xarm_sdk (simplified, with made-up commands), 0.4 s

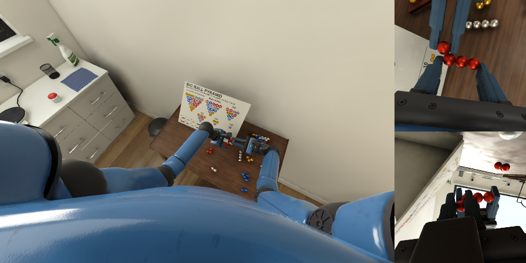R 495 -158 89, 33 89 -31, -91 21 -37, 18. L 476 -113 81, 8 -59 -80, -94 22 -26, 56. Base. Head 9 62. Camera 94 9 903, 47 7 -88, 15 -99 0
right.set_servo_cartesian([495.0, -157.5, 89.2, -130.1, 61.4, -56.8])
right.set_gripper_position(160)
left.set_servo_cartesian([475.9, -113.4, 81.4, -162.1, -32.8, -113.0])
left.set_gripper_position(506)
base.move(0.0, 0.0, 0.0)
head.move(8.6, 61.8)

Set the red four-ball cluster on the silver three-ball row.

right.set_servo_cartesian([494.4, -157.8, 89.6, -130.1, 61.3, -56.7])
right.set_gripper_position(3)
left.set_servo_cartesian([476.0, -113.5, 81.1, -162.1, -32.9, -113.0])
left.set_gripper_position(615)
